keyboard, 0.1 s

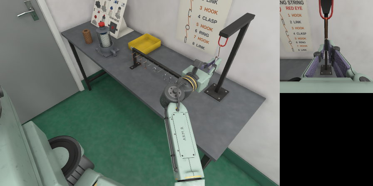R 265 427 518, 75 0 66, 66 0 -75, 11. Base. Camera 738, -4 75 66, 100 5 0

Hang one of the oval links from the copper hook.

> x3
